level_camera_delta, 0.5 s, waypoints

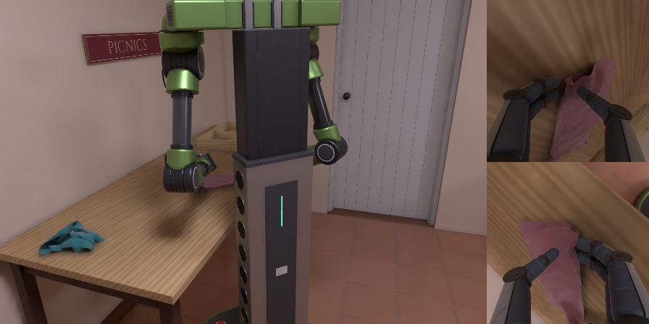R -14 686 1688, -19 88 43, 29 47 -83, 27, tips 0 -22 145, 12 21 146, -12 21 147. L -248 688 1582, -19 88 43, -42 -47 78, 26, tips 0 22 146, 12 -21 147, -12 -21 147. Base. Camera 726, -1 34 94, 100 3 0

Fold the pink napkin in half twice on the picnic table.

R510480485495500498501t500500500i500501501m500500500 L510480485495499498501t500501500i500499500m500500500 B500500500
